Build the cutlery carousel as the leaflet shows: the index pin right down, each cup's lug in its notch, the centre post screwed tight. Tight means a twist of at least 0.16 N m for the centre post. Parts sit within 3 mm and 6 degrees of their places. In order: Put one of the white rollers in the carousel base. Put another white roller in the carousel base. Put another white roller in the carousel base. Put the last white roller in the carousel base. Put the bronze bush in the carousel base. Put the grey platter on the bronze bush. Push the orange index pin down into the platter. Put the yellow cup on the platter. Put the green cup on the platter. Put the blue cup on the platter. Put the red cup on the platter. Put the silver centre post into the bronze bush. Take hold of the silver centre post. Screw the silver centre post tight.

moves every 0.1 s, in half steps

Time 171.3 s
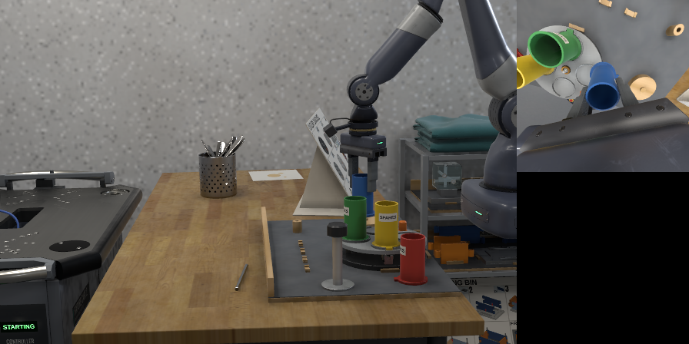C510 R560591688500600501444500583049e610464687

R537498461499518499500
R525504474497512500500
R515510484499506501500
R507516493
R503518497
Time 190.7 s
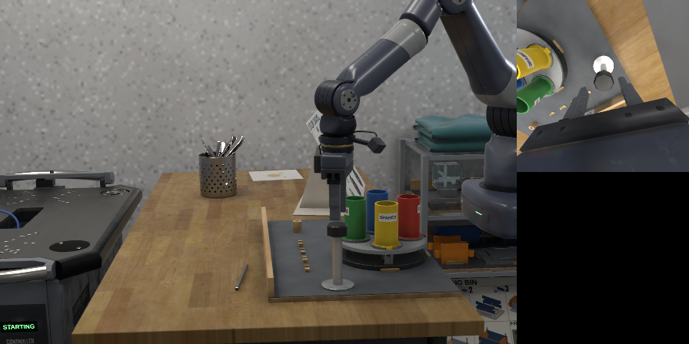C510 R537589620500600500474500403058e595480655

R501526501
R501526501
R501526501
R503524503
R503520503
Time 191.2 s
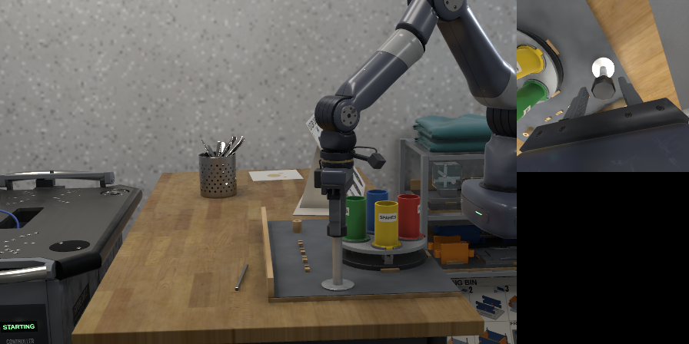C510 R537597620500600500474500403058e592483653

R501512501
hold
hold
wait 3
R501496504
hold
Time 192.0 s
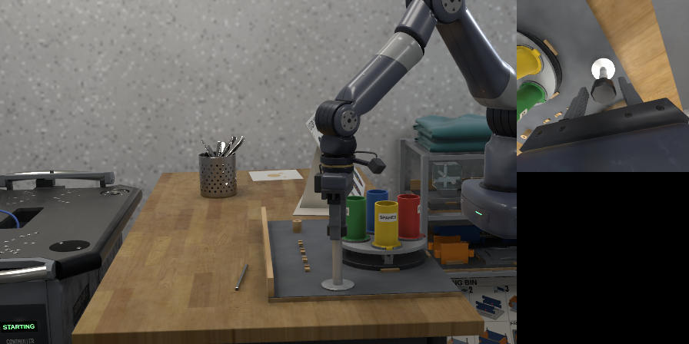C510 R537599620500600500474500403058e591484653

hold
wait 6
R501500501500496500500
R500500500500494500500
R500498500500492500500
R500498500500494500500
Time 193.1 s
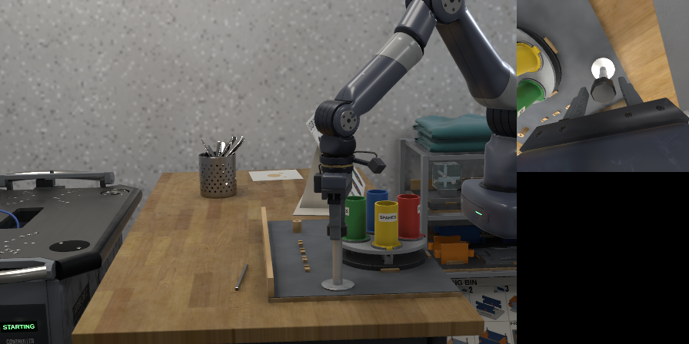C510 R537599620500600500478500402058e591484653

R501498501500496500500
hold
hold
R501500501500500500460
R501500501500500500460
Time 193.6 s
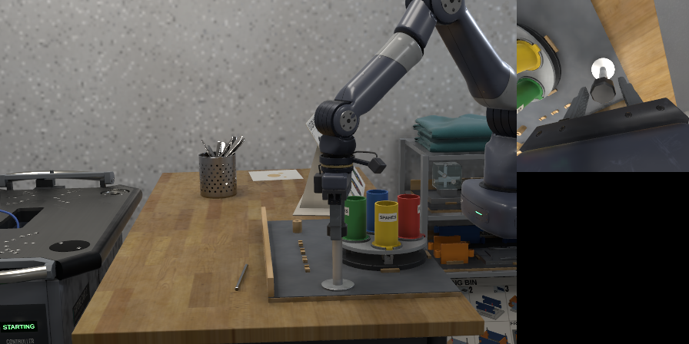C510 R537599620500600501480501402053e591484653

R501498501500500500460
R500498503500500500460
R500498503500500500490
R501498501500500500490
R501498501499500501490
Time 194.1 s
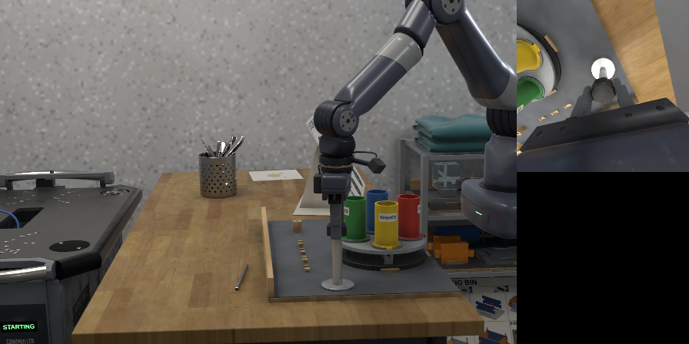C510 R537599620500600501480501402041e591484653

hold
hold
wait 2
R501484501
R501466501
R503450503
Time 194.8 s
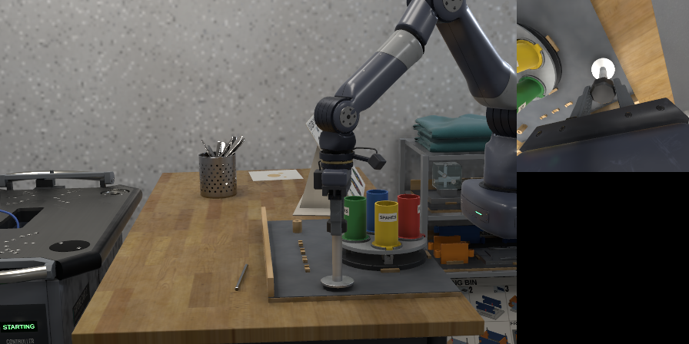C510 R537596620500600500480500402041e592482653

R501436501
R501426501
R501424501
R501422501
R501422501
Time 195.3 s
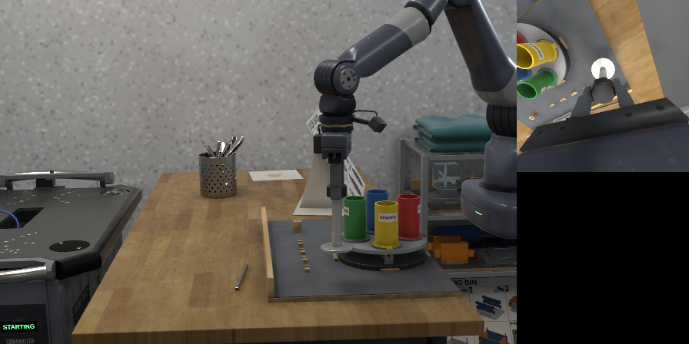C510 R537577620500600500480500402041e599475658

R500422503
R504422507
R513434523
R524448538
R533470551
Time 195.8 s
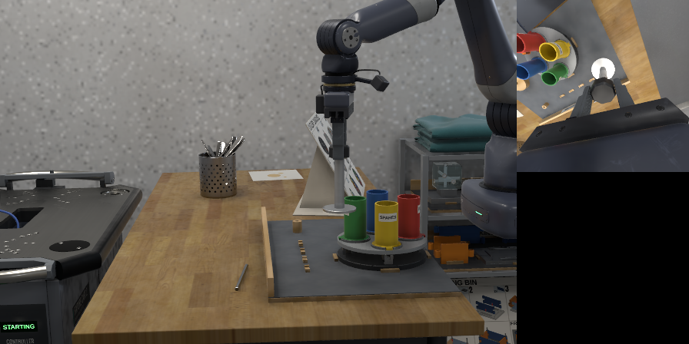C510 R539558624500600500480500402041e608468664

R537488555
R537496558
R539498560501500499500
R539498560
R537498558
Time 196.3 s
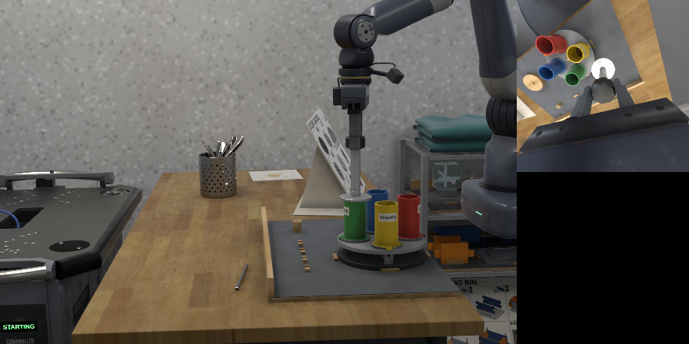C510 R549557639500600500480500402041e618462672

R537498558
R537498558
R539498560
R537498558
R536498557
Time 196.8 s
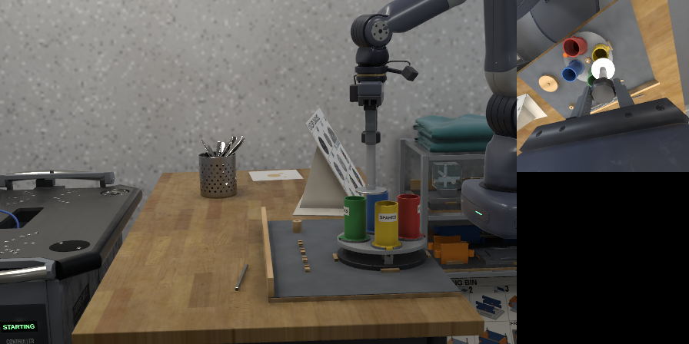C510 R559557655500600500480500402041e629458680

R536498557
R529498547
R523500536
R513504523
R507510513
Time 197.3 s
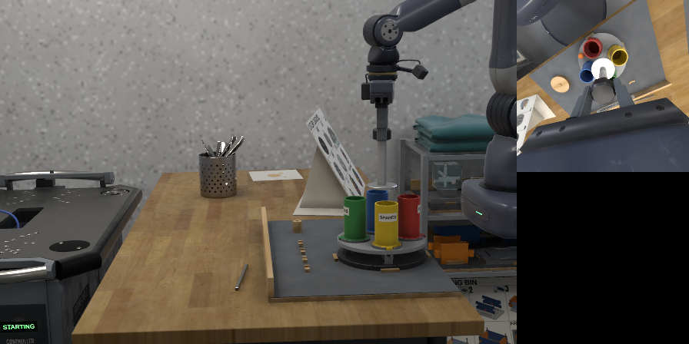C510 R567558666500600500480500402041e637457684

R503512506
R501514501
R501514501
R501514501
hold
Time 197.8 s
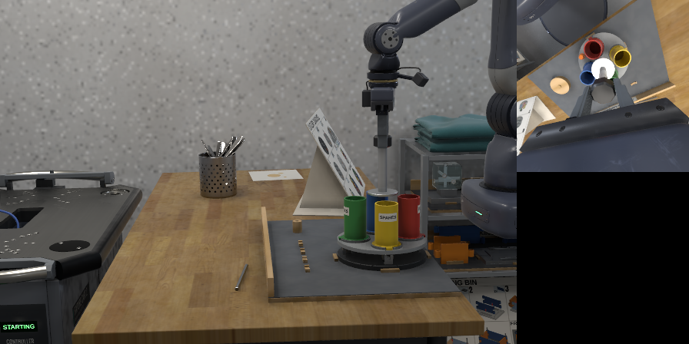C510 R567562667500600501480501402041e635457684

R500500500
hold
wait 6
R500500500
R497502500
R497504500
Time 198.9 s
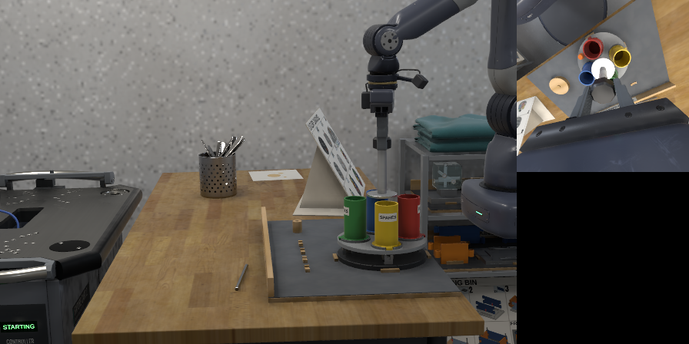C510 R566563666500600501480501402041e634457683

R500504500
R501504501
R501506501
R501506501
R501504501
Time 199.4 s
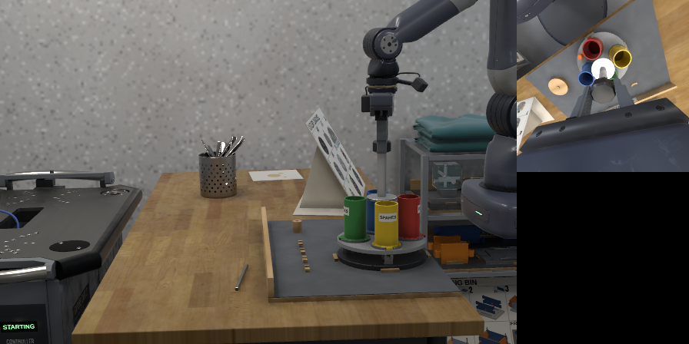C510 R566564666500600501480501402041e633457683

hold
hold
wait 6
R500506500
R500514500
R501518501
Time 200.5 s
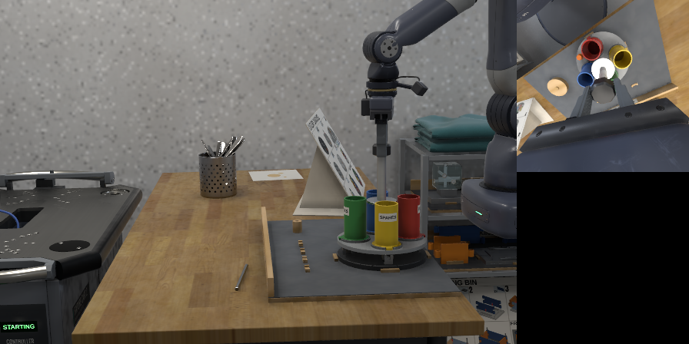C510 R566567666500600501480501402041e632457683

R501516501
R501516501
R501516501
R500514500
R500514500
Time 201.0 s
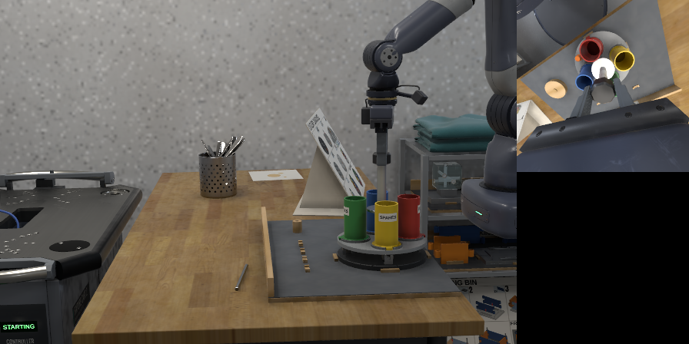C510 R566571666500600501480501402041e629458682

R501516501
R501516501
R501514501
R501514501
R501516501
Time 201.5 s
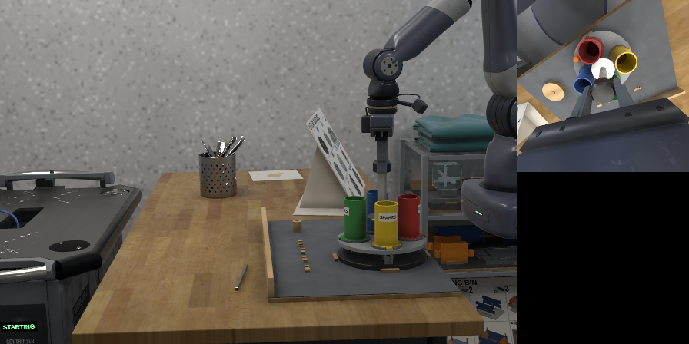C510 R567576666500600501480501402041e626459681

R501516501
R499516501
R499516501
R501516501
R501514501
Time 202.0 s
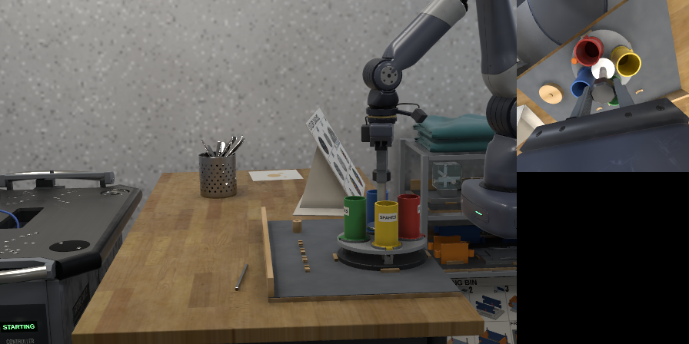C510 R566581666500600501480501402041e622460680

hold
hold
hold
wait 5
R501502501
R501504501
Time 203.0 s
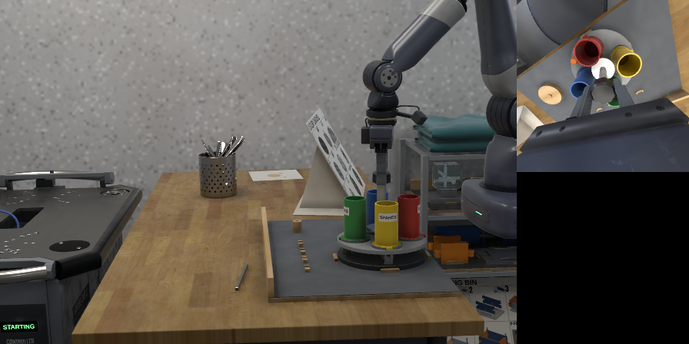C510 R566582666500600501480501402041e621460680

R501504501
R501504501
R501504501
R500502500
R500500500
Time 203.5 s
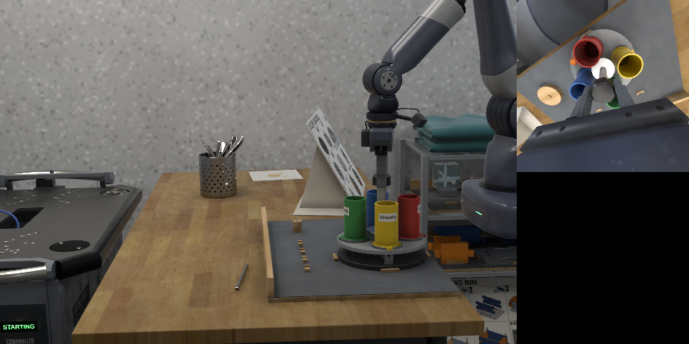C510 R566583666500600501480501402041e620461680

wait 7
R501502501
R501504501
R501504501
R501504501
hold
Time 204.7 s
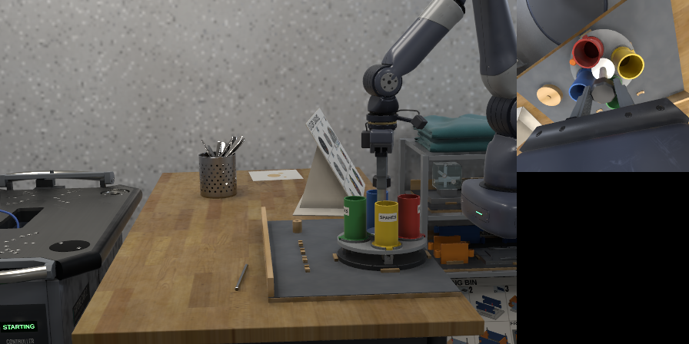C510 R566584666500600501480501402041e619461679

hold
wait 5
R500504500500512500500
R500504500500526500500
R500504500500540500500
R500504500500552500500
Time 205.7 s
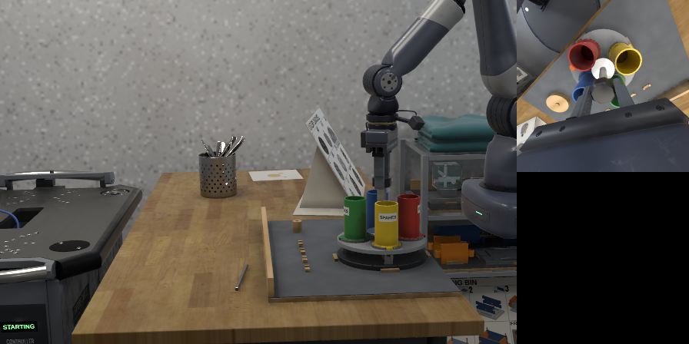C510 R566584666500600501458501409041e619461679

R500504500500556500500
R500502500500558500500
R500502500500558500500
R500504500500558500500
R500502500500558500500
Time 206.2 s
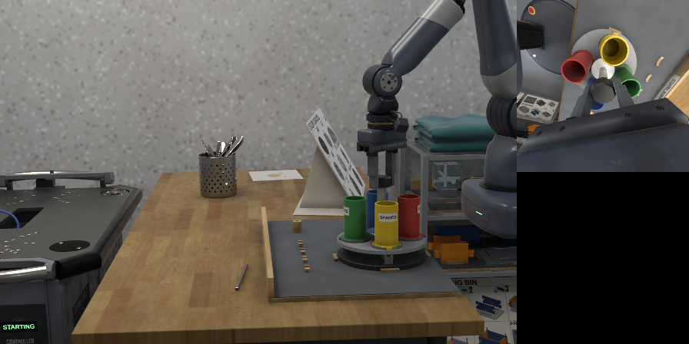C510 R566584666500600500418501443041e619461679

R500502500500556500500
R500502500500558500500
R500502500500558500500
R500502500500558500500
R501502501500558500500
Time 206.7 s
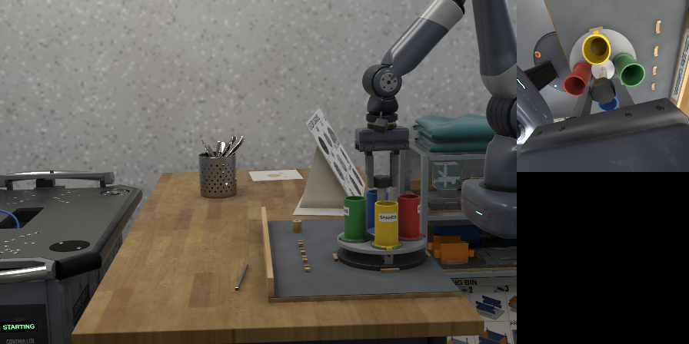C510 R566584666501600500400501494041e619461679

R501502501500558500500
R501502501500556500500
R501502501500556500500
R501502501500558500500
R501502501500558500500
